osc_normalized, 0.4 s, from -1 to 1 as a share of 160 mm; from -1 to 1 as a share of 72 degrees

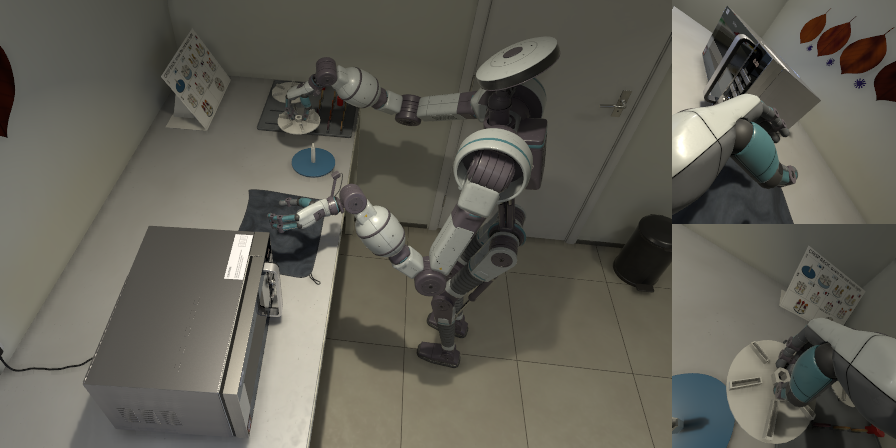R 842 -95 142, 1 0 -100, 100 2 1, 23, tips 21 33 153, 34 78 155, 9 75 154. L 648 481 191, 97 0 -26, 0 -100 0, 56, tips 21 -20 153, 34 -96 154, 9 -96 154. Base. Camera 40 1543 1439, 24 -64 -73, -93 -37 2

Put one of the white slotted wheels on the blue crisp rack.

[-0.418, 0.395, 0.021, -0.003, 0.001, 0.107, 0.87, 0.000, 0.000, 0.000, 0.000, 0.000, 0.000, 0.000, 0.000, 0.000, 0.000, 0.000, 0.000, 0.000, 0.000, 0.000, 0.06, 0.000, 0.000, 0.000, 0.000, 0.000, 0.000, 0.000, 0.000, 0.000, 0.000, 0.000, 0.000]
